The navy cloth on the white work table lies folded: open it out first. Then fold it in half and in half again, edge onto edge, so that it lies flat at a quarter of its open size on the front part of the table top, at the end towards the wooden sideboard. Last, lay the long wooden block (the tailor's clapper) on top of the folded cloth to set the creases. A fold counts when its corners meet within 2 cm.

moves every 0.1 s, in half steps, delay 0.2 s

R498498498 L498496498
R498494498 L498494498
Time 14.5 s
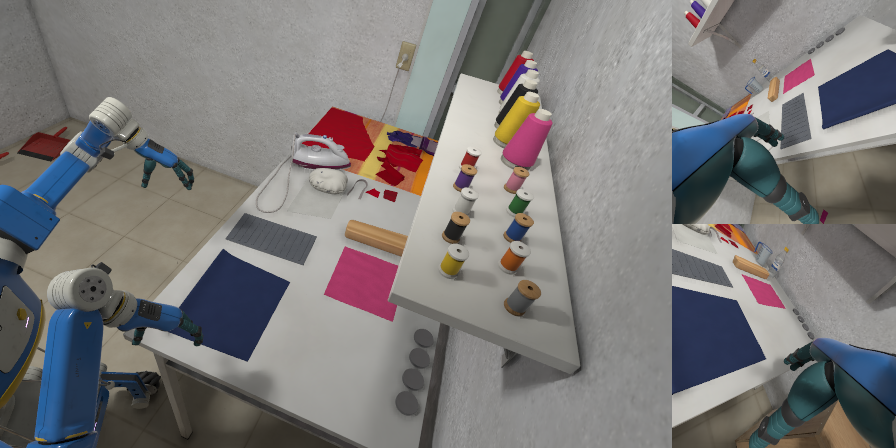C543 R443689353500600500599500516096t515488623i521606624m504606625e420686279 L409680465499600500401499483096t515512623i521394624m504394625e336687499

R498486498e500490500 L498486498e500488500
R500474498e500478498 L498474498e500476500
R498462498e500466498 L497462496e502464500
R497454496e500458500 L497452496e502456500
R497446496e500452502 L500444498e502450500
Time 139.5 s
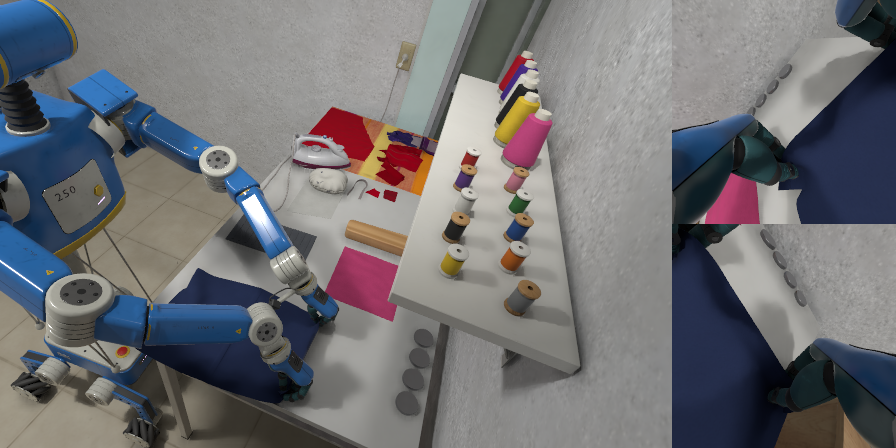C543 R509725344485597482596509472000t517537625i521549625m504545624e413655345 L526723393503599513405498530000t515462625i520449626m504453625e449654456

R496490499512506500500t499483500i499522500m500519500 L496500501t500516500i501480499m500483501
R495492497510504498500t500490500i500513499 L496496503501496496500t500510500i500489499m500488501
R496494499506502499500t500496500 L496494503
hold
hold
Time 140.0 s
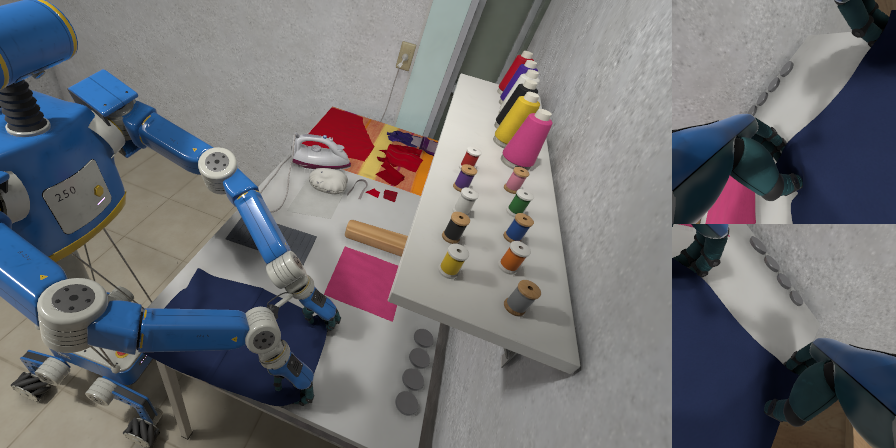C543 R509723345486599493595511470035t515522624i521572626m504572625e412655343 L526725393505599515404501526030t515476624i521430625m504432625e448654456

R498496502 Lt500499500
Ri500499500
hold
hold
R497496505 L494494503
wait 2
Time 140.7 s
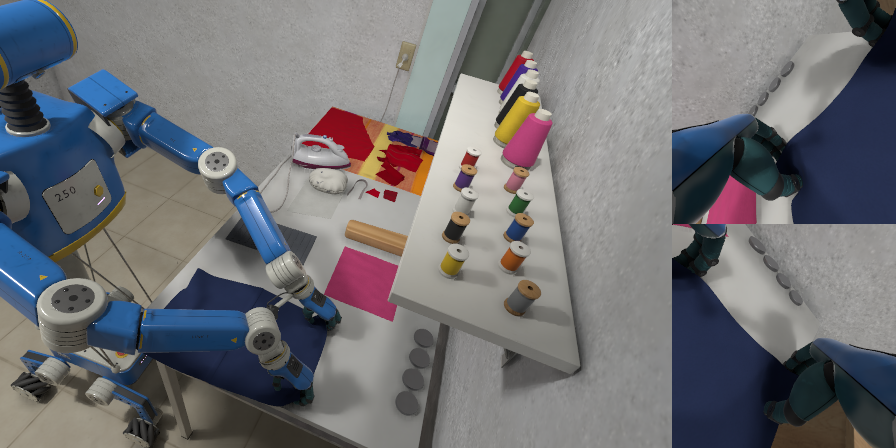C543 R509723345486599494595512470036t515521624i521572625m504572625e412655342 L526725393506599515404502526030t515475624i521430625m504431625e448654456

hold
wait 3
R504498499502500500500t500505500i500495500m500495500 L503496506496502503500t500496500i500504500m500505500
R509500496 L511496506494504503500
R511500496502498498500t500505500i500495500m500495500 L515496505493504503500t500496500i500504500m500505500
R511500496502498498500t500504500i500496500m500496500 L513496502493502503500t499500500i500499500m500501500
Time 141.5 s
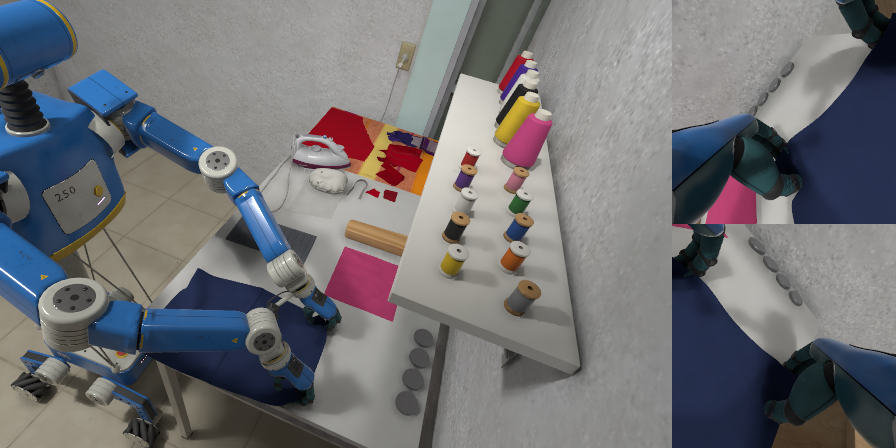C543 R510723344486599494595512470032t515523624i521570625m504570626e412655343 L527724393505599514404501527027t515474624i521432625m504433626e448654456

R506498497t500502500i500498500m500499500 L507496503496502503500t500494499i500503499m500502499
Rt500507499i500495499m500497499 Lt501488497i500507498m500504498
Rt500502500i500498500 Lt500499500i500501500m500501500
Rt500507498i499495499m500496499 Lt500496499i500502500m500502500
Rt500498500i500502500m500500501 Lt500504501i500497501m500499501
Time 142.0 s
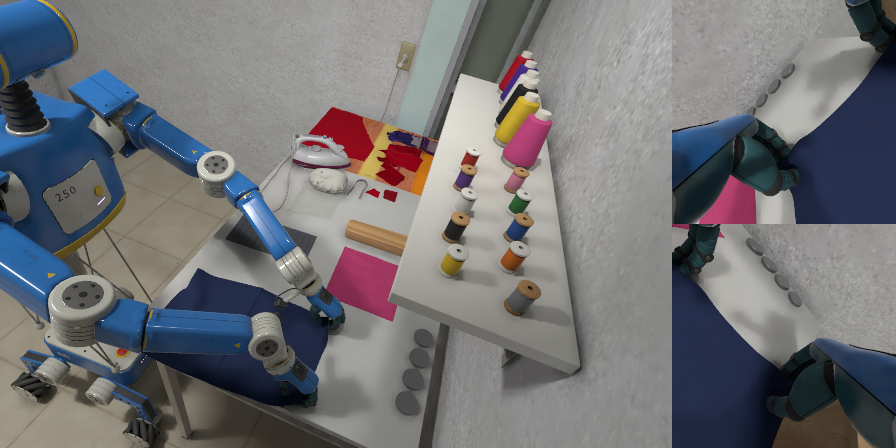C543 R513724343487599495595511471020t515530624i521564625m504565625e413656346 L529724393502599510404499529012t516465623i521438624m504438624e447656454

Rm500501501 Lt500504501i500499501m500499500
Ri500503501 Li500499501
Rm500501500
hold
hold
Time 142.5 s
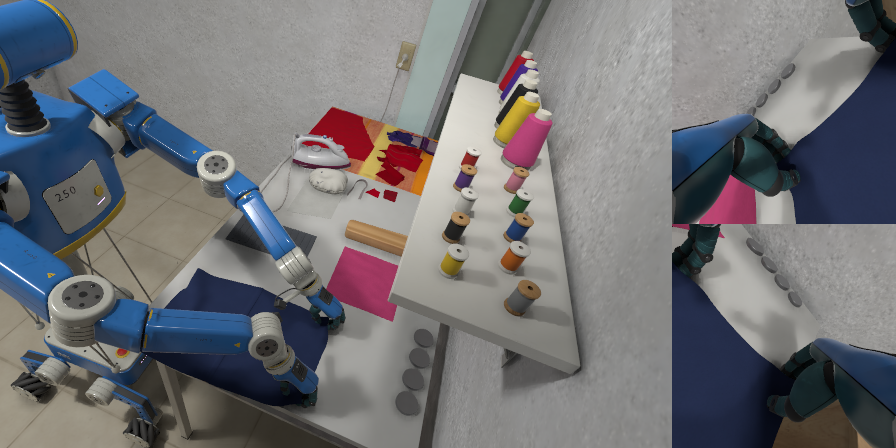C543 R512724343487599495595511471021t515529624i521565626m504565626e413656346 L529724393502599510404499529018t515470624i521436625m504437625e447656454

R500496502t500504501i500494500m500495500 Lt500496500i500505500m500504500
R502496502500498498500 L494498503500498500500
R502496502499498496500i500494500m500495500 L494500503t500496500i500506500m500504500
R502498500499500496500t500506500i500493500m500494500 L494502501t500496500i500506500m500504500
Rt500506500i500494500m500495500 Li500506500m500504500
Rt500506500i500493500m500494500 Lt500496500i500506499m500504500
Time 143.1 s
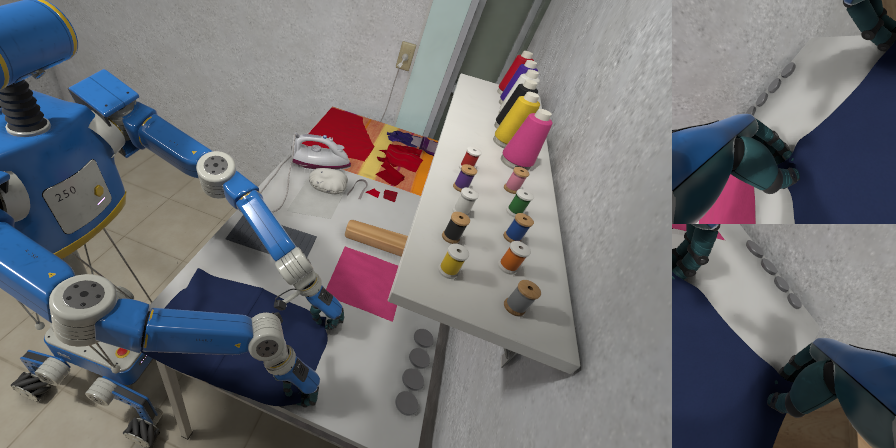C543 R514724343488599495595510472012t515532625i521559626m504560625e414657346 L529725393502599510404499528010t515466624i521441626m504441625e447657454

R496496503t500506500i500493499m500494500 Lt500496500i500506499m500504500
Rt500506499i500493498m500494499 Lt500496500i500506499m500504500
Rt500507499i500494498m500494499 Lt500496500i500504500m500504500
Rt500508499m500495499 L494496503t500495500i500505499m500505500
Rt500508497i499494498m500499499 Lt500494500m500505500
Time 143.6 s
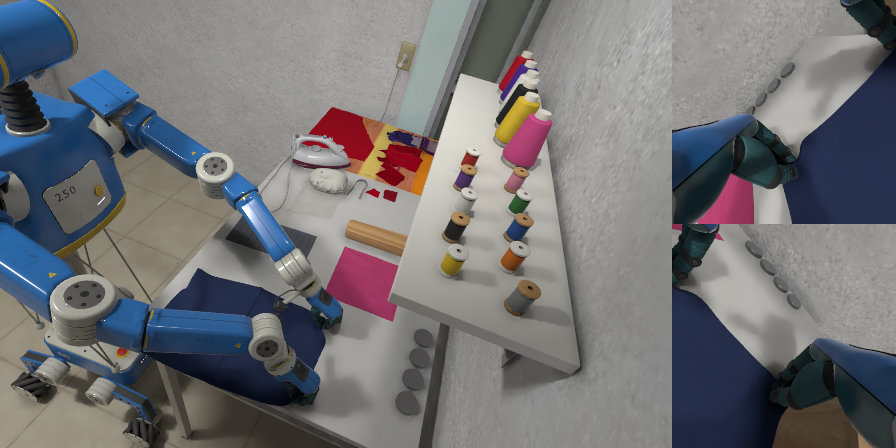C543 R514724343489599495595509471000t515539625i521552626m504551625e414657347 L529725393502599510404499528000t516462625i521449625m504446625e447657453

Rt501514495i499489496m500497498 Lt500495500m500505500
Rt502520492i498485494m501494497 Lt500492498m500502499
Lt501485495i499509497m500504497
Lt501479492i498513495m501506496
Lt501479492i498514494m501507496
hold
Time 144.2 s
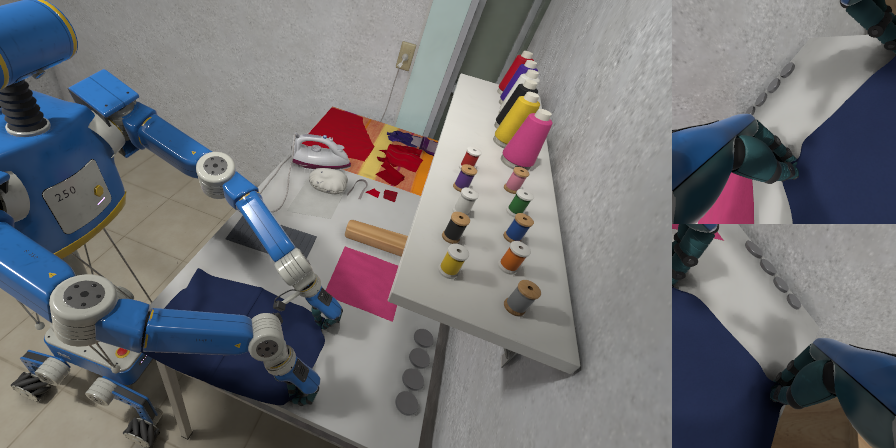C543 R514724343489599495595509471000t515540625i521550626m504550626e414657347 L529725393502599510404499528000t515462626i522449626m504449626e447657454

hold
Lt501479492
Li496511495
hold
hold
hold
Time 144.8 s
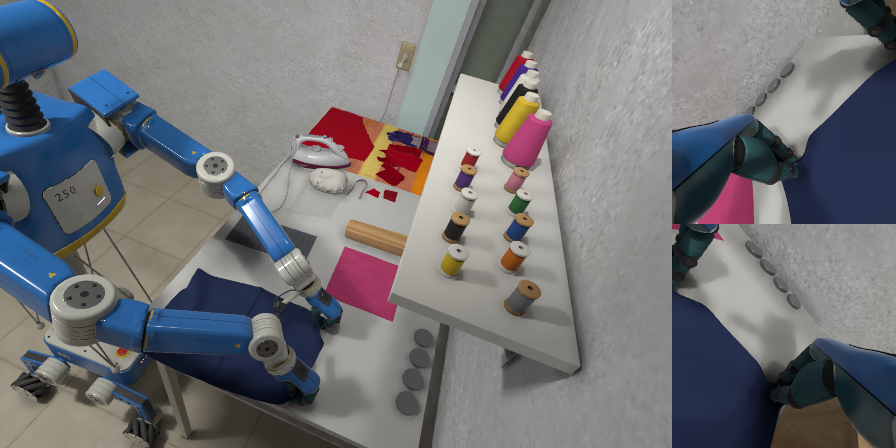C543 R514724343489599495595509471000t515540625i521550626m505550626e414657347 L529725393502599510404499528000t516461626i523451625m505449626e447657454

Li498512495
hold
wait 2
R491482506502500498500 L491478506498500498500
R483466507503500495500 L485460509494500499500
R477454508505500493500t501519493 L477450517492500501500
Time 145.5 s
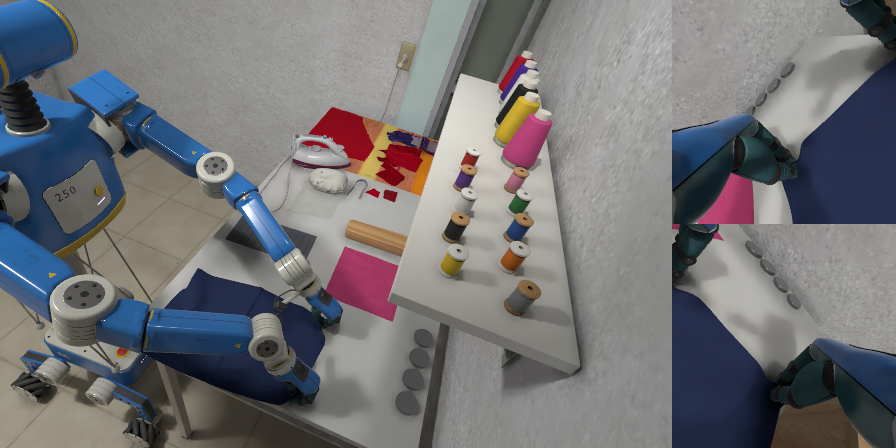C543 R514724343489599495595509471000t515540625i521550626m505550626e414657347 L529725393502599510404499528000t515461625i520450625m505449625e447657454

R471452509505500493500e473468454 L468448516492500501500e522452555
R463448509503500493500 L463446519492500501500
R457446510502500491500 L459446520493500503500
R455444510504500491500 L457444518493500503500
R459446510505500493500 L460446514494500503500
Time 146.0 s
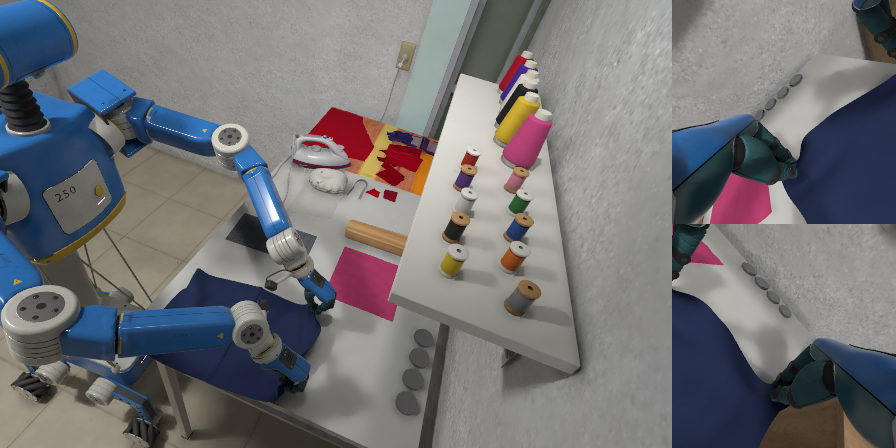C543 R508713345495600498596504472000t515540625i521550625m505550626e406649334 L523714395502600504404501528000t515461625i520450625m505449625e454644470

R473464507 L473464509
hold
R500498502
hold
L498498502
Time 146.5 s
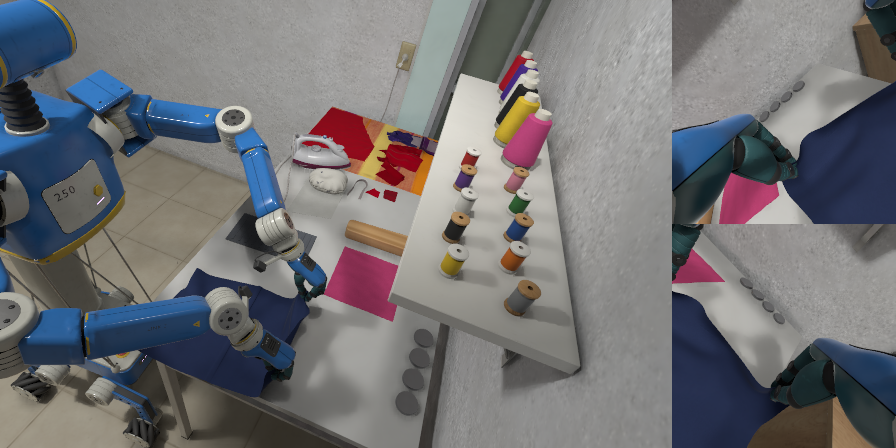C543 R500704347500600500596500472000t515540625i521549625m505550626e398643325 L515704398501600500404501528000t515461625i520450625m505449625e455637480

hold
hold
hold
hold
hold
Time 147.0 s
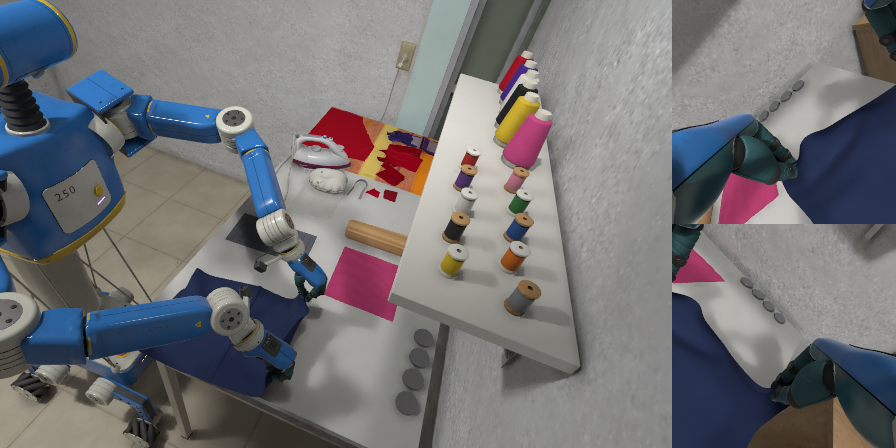C543 R500704347500600500596500472000t515540625i521549625m505550626e398644325 L515704398500600500404500528000t515461625i520450625m505449625e455637480

hold
hold
hold
hold
hold
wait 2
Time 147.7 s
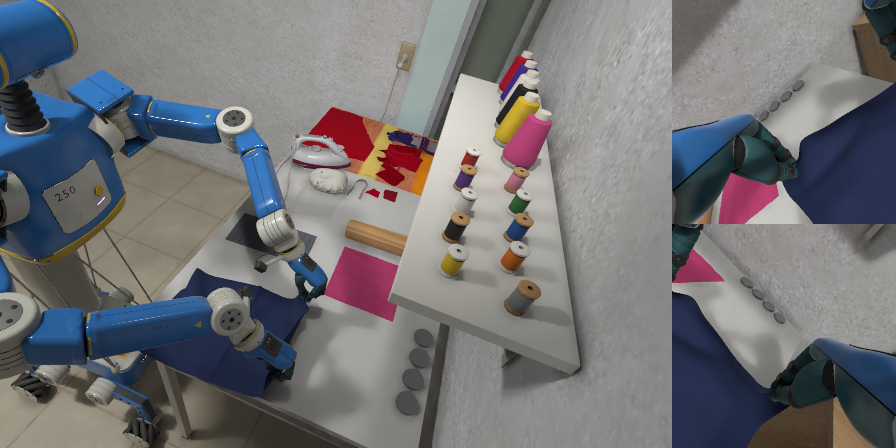C543 R500704347500600500596500472000t515540625i521549625m505550626e398644325 L515704398500600500404500528000t515461625i520450625m505449625e455637480

hold
hold
hold
hold
hold
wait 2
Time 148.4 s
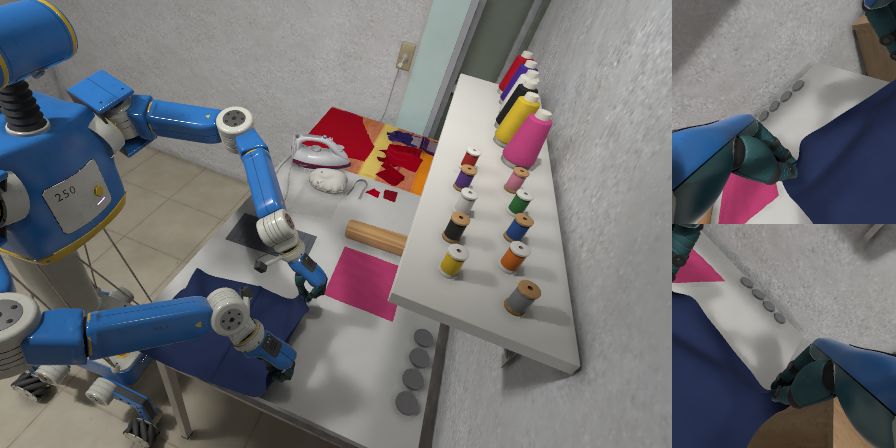C543 R500704347500600500596500472000t515540625i521549625m505550626e398644325 L515704398500600500404500528000t515461625i520450625m505449625e455637480

hold
hold
hold
hold
hold
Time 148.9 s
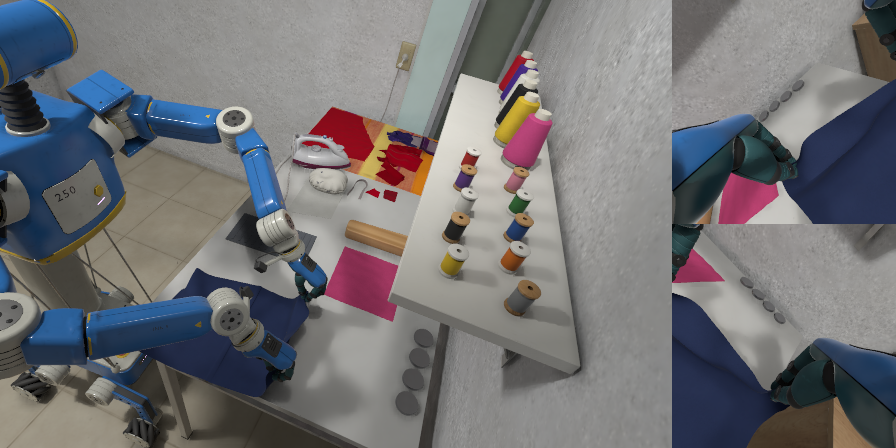C543 R500704347500600500596500472000t515540625i521549625m505550626e398644325 L515704398500600500404500528000t515461625i520450625m505449625e455637480

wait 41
R469476510500500498500 L471476509497500496500
R440456517499500496500 L446456516497500494500
R425444524 L432448519499500494500e495456540
R424444527500500498500e458464471 L430450517499500494500e494460532
R428446526500500498500e459464475 L432452519499500494500e492464534
R431448523e459468477 L433450521497500494500e489462539
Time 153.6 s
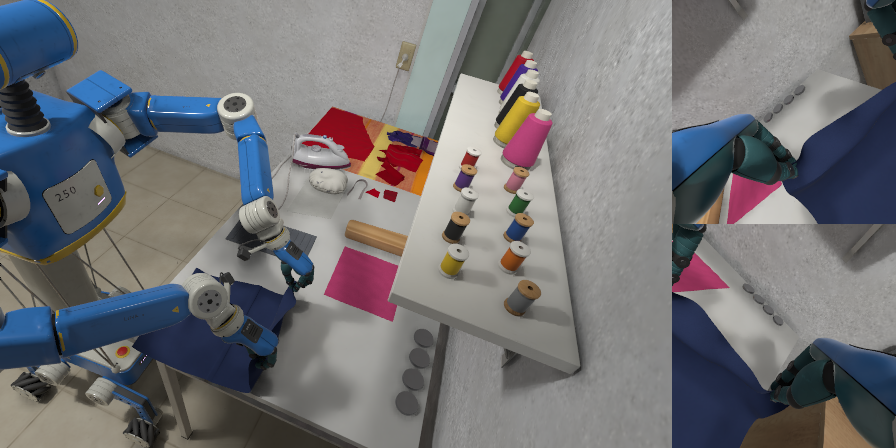C543 R489696351502600500596498472000t515540625i521549625m505550626e391639319 L505696401504600499404504528000t515461625i520450625m505449625e455630487

R433452521500500500500e460472481 L433452523497500494500
R431456523500500498500 L433458525499500494500
R428472526 L433472525499500492500
R428492526500500498500 L435490522498500490500
R433514525 L437512520499500492500
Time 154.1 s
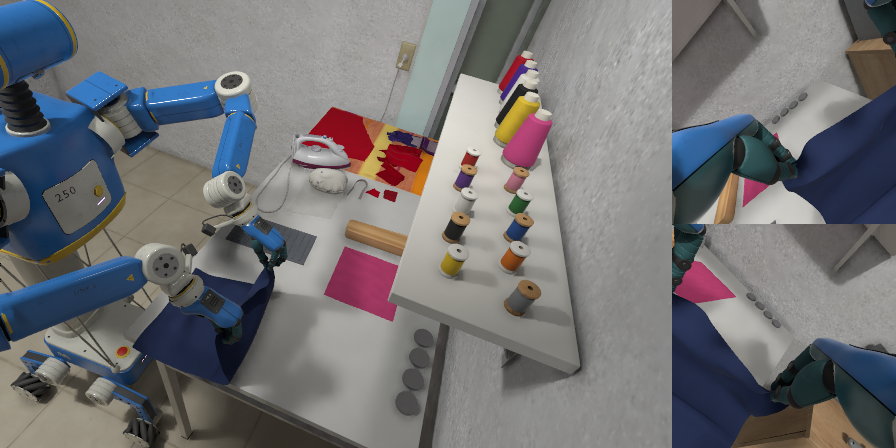C543 R470684357505600499596495472000t515540625i521549625m505550626e379630313 L487685407511599496405511528000t515461625i520450625m505449625e452621497

R437532522 L439530520499500494500e501506504
R439542520 L443542519499500494500e504512499
R440546515 L446548516499500494500e509524494
R440546515 L444550517499500494500e510530490
R440548515500502502500 L441552519499500494500e509530484
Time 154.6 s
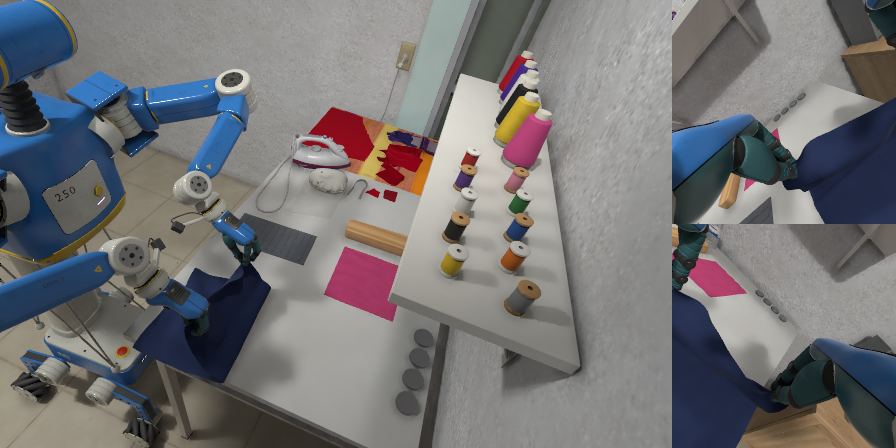C543 R453691362506600499596494472000t515540625i521549625m505550626e370631309 L471691412518598494406519528000t515461625i520450625m505449625e452621501

R438550518 L440550517499500494500
R442546517500500502500 L444546517499500494500
R459532512 L459532512
R477516508 L477518508500500498500
R485508507 L487510507
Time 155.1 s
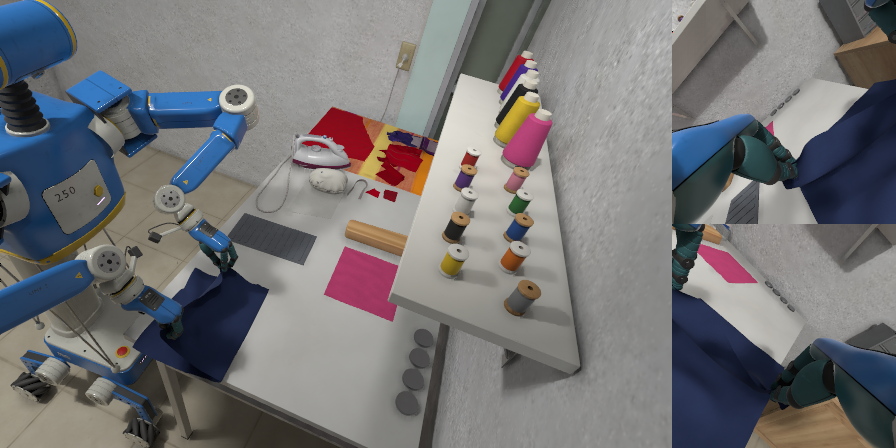C543 R438704366505600499596495471000t515540625i521549625m505550626e365636307 L457705416524597493407525528000t515461625i520450625m505449625e454629497

R487508507e500500498 L487508507500500498500
R487510507e502500500 L485508505
R487510508e502510498 L485508505498500498500
R489510516498496500500e497562494 L487510505e504508499
R489510516e480614493 L487510507500500498500e501508494
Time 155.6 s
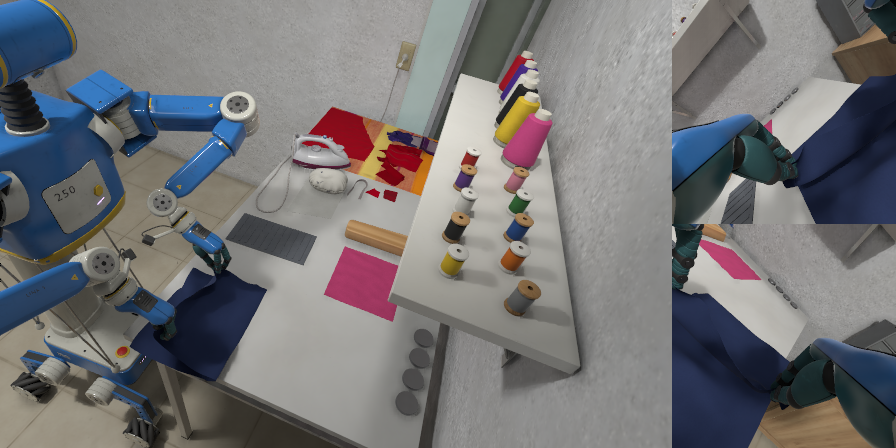C543 R434707368504600499596496471000t515540625i521549625m505550626e365638307 L453708417525597493407526527000t515461625i520450625m505449625e455633494

R486510499500502500500e463630499 L487508505
R490504490502504500500e465582500 L490504502
Re486530503
R498496500
hold
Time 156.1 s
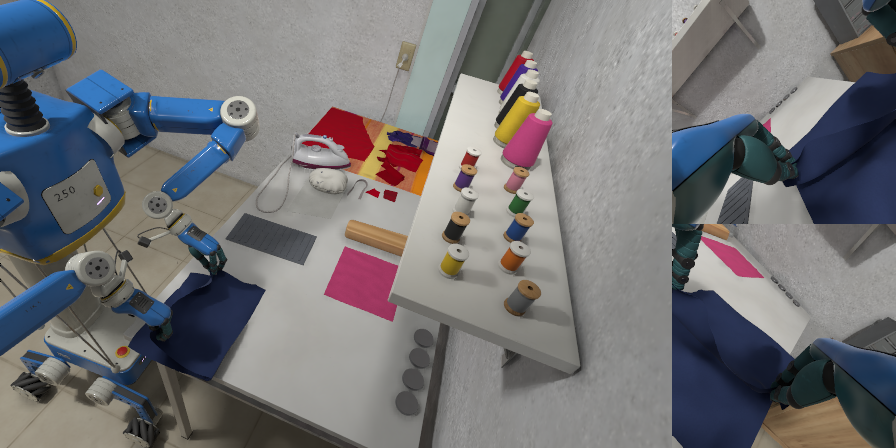C543 R431710368504600500596496471000t515540625i521549625m505550626e359660306 L450710418526596492408527527000t515461625i520450625m505449625e455636492

hold
hold
L500498502
hold
L500500502
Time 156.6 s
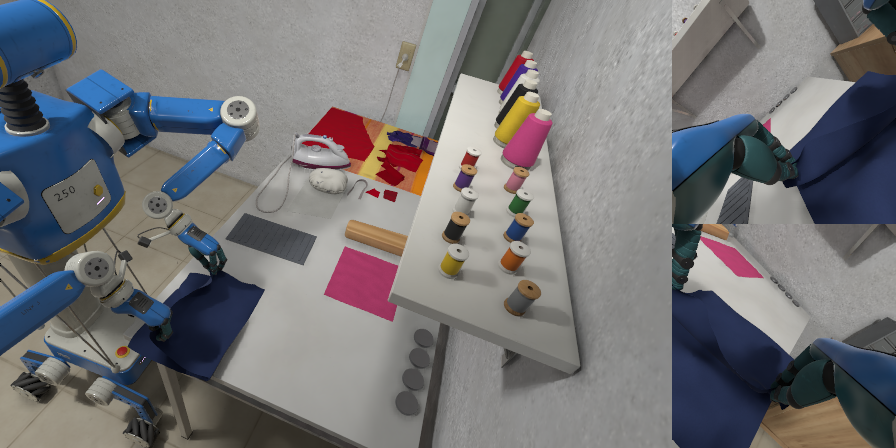C543 R431710368504600500596496471000t515540625i521549625m505550626e358660306 L450710418526596492408527527000t515461625i520450625m505449625e455636492

hold
hold
hold
R524490496498500502500 L520486498500500502500
R549482489499500504500 L542476496501500506500
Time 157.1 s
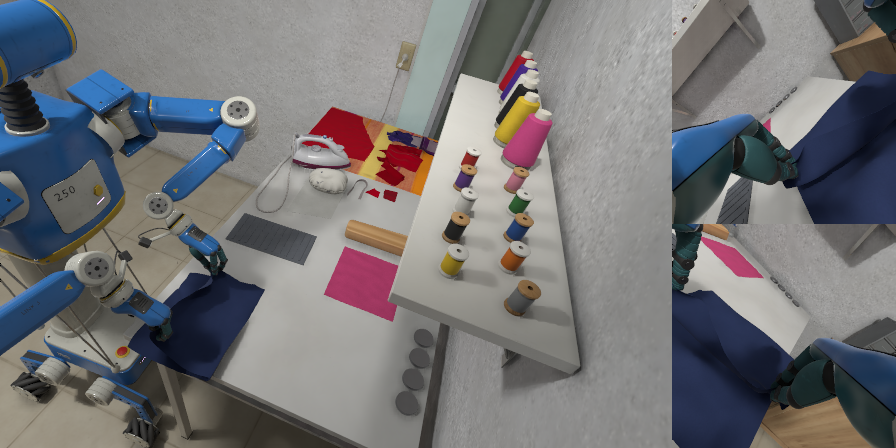C543 R431710368504600500596496471000t515540625i521549625m505550626e358660306 L451711418526596492408527527000t515461625i520450625m505449625e455636493

R560480485501500504500 L554474494504500509500
R558480485501500504500 L552478494504500509500e494472523
R535486491 L530484496e496482511
L508490500e499492506
Le501500504
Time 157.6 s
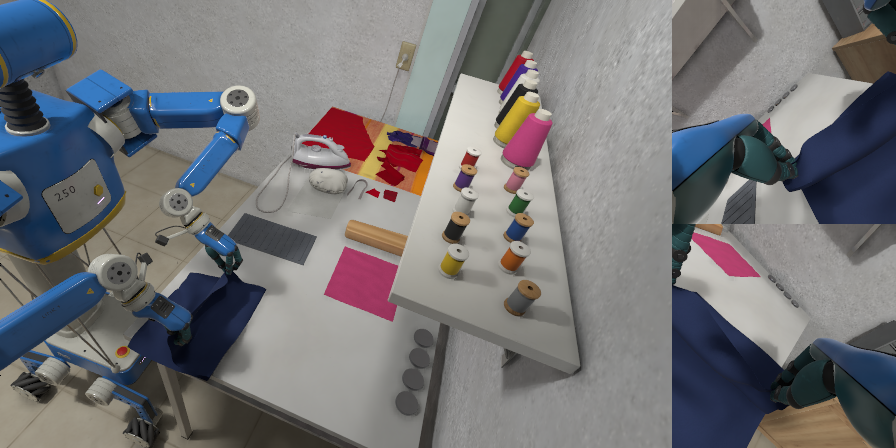C543 R444706365500600500596500471000t515540625i521549625m505550626e365659307 L462706416520598495406521528000t515461625i520450625m505449625e454631498

hold
R498498502
hold
R500498502
R500498500
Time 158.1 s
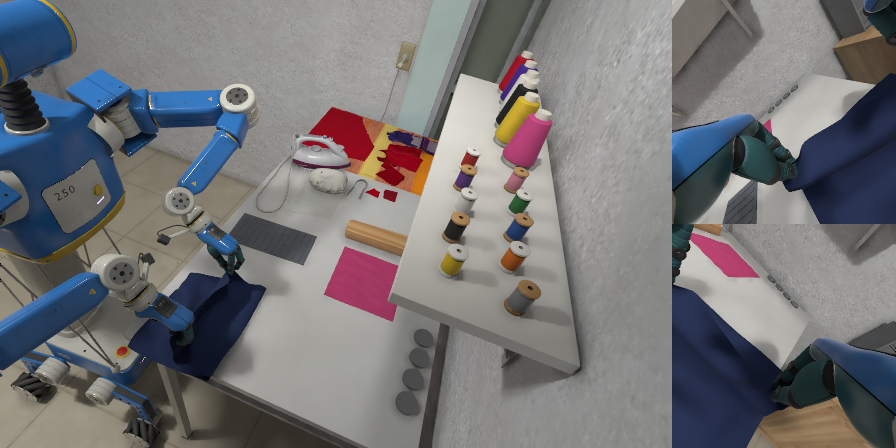C543 R444706364500600500596499471000t515540625i521549625m505550626e366659308 L462706416520598494406521528000t515461625i520450625m505449625e454630498

hold
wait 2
R500492502 L500494502
R500480502e504484501 L500482502e500484500
R498464502e502468500 L498464502e500466500
R496452503e502456500 L496450501e500454500
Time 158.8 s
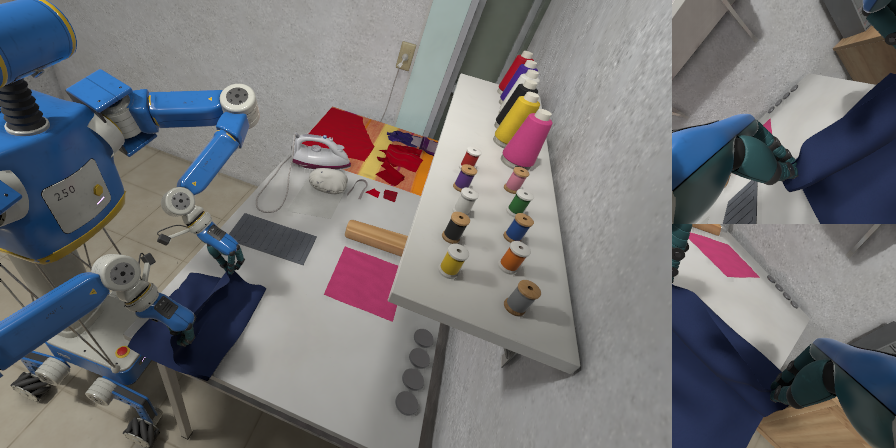C543 R445705364501600500596499471000t515540625i521549625m505550626e366659308 L462705416520598495406521528000t515461625i520450625m505449625e454630498

R496444503e502454500 L496442501e498452502
R498450500e502458500 L498450502e499456504
R500460500e502466502 L500462502e500466502
R498466502e502468502 L500466502e502468500
R498462502e502464502 L498462502e500464500
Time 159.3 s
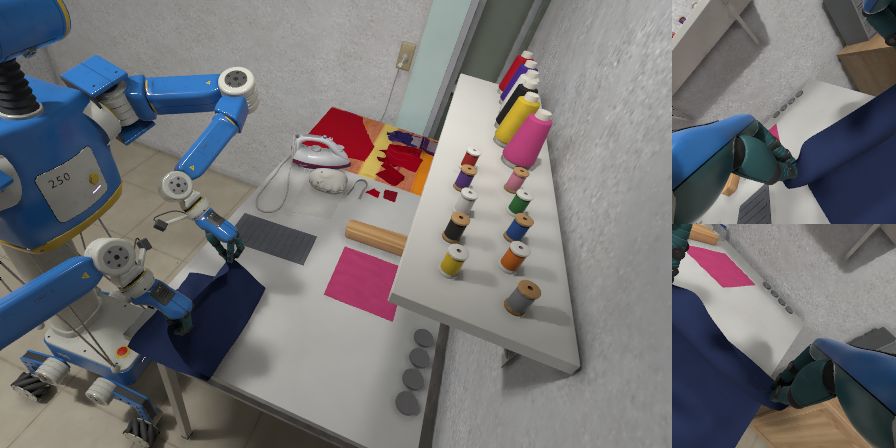C543 R445693364501600500596499471000t515540625i521549625m505550626e366648307 L462693416520598494406521528000t515461625i520450625m505449625e454618499

R498464502e502466502 L498464502e500466500
R498476502e500474502 L498476502e502474498
hold
hold
hold
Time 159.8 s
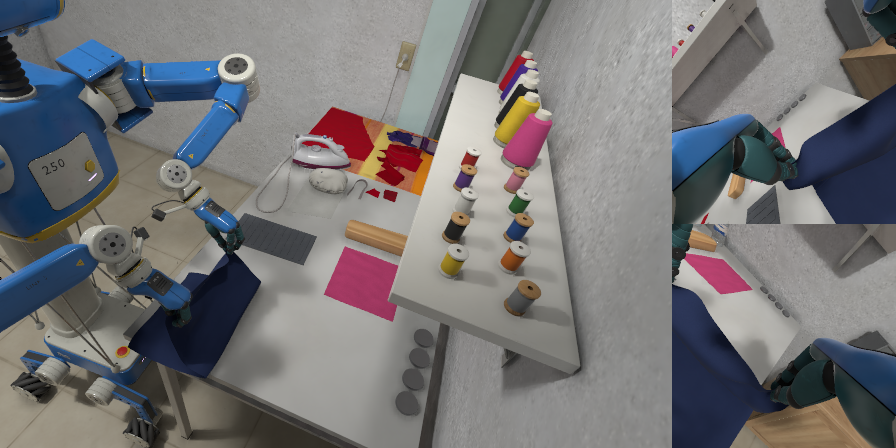C543 R445686364501600500596499471000t515540625i521549625m505550626e366640308 L462685416520598494406521528000t515461625i520450625m505449625e454610498

hold
hold
hold
hold
hold
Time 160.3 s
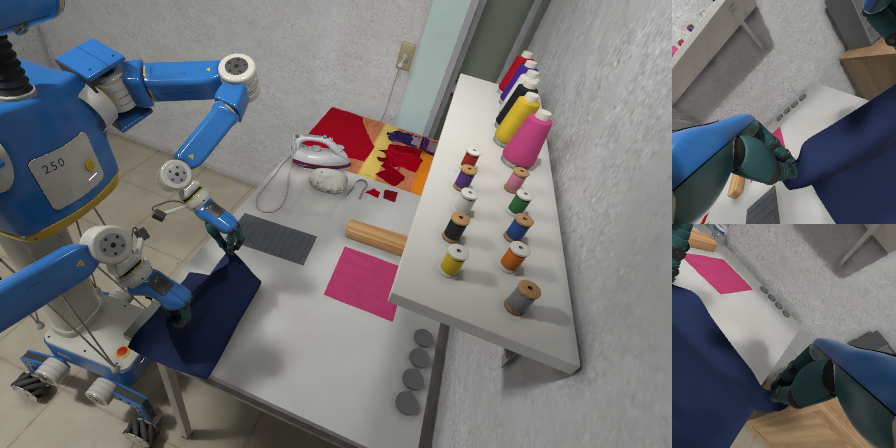C543 R445686364501600500596499471000t515540625i521549625m505550626e366640308 L462686416520598494406521528000t515461625i520450625m505449625e454610498

R483502505 L481508506498500498500
R467510510 L463520509
R457518512 L454528513500500498500
R456526512 L452534513499500496500
R456536512502500498500 L456542512e505540475
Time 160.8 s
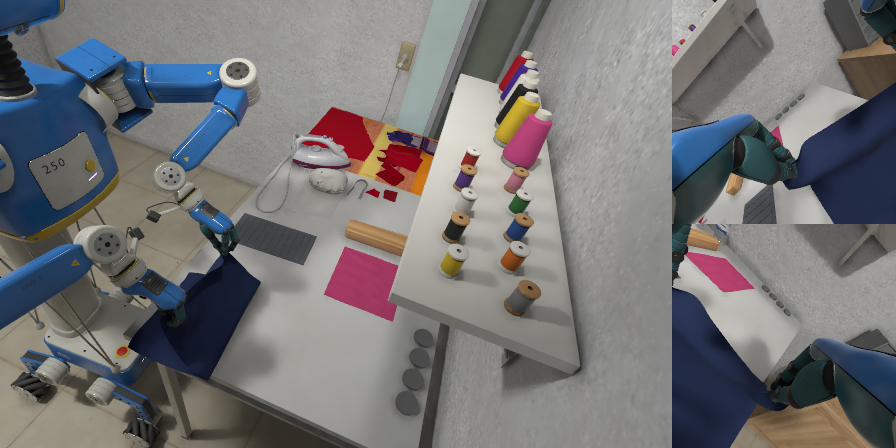C543 R440688366501600500596499471000t515540625i521549625m505550626e364640307 L457689417521598494406522528000t515461625i520450625m505449625e455612497

R456544512499500496500 L457548512499500496500e505544471
R456548512499500496500 L460550514499500494500e505546471
R458548514499500496500e484512501 L462550515497500494500e501550475
R464546517499500496500e462572513 L464546513497500494500
R468548516499500496500e435628533 L466548513499500494500
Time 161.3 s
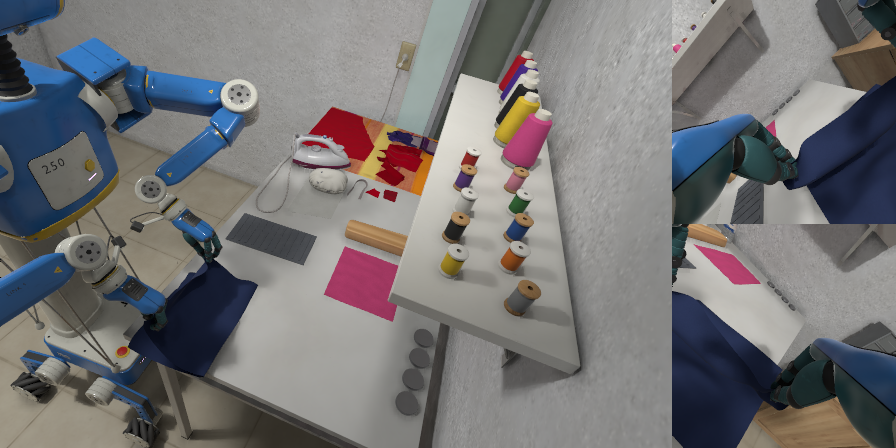C543 R429700369503600500596497471000t515540625i521549625m505550626e357645307 L446701420525597492407526528000t515461625i520450625m505449625e456623491

R468548512499502496500e421628543 L469546510499500494500
R469544508497502494500e430588538 L471544506499500494500
R469542510497500494500 L472542505499500494500
R474540511497500494500 L477540506
R476540511497500493500 L479536510499500496500
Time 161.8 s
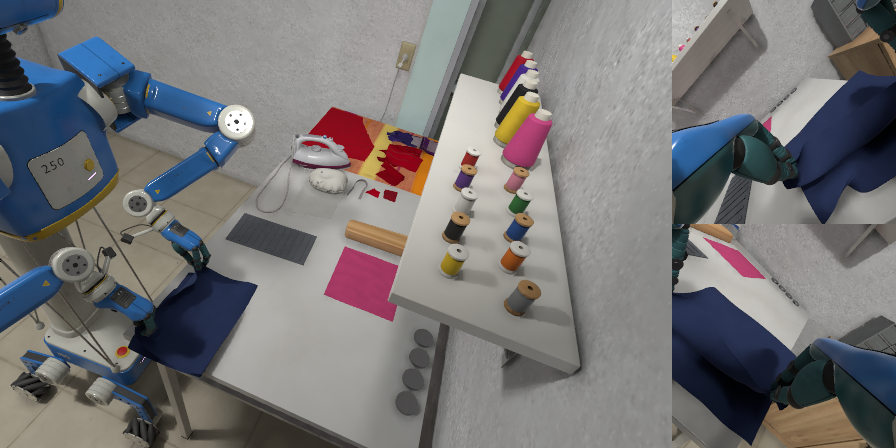C543 R421713372507600499595493471000t515540625i521549625m505550626e342669314 L438714422530595491409531527000t515461625i520450625m505449625e455637484

R478538510 L482532512499500496500
R483522507499500496500 L487518508
R494506503
L498498502
hold
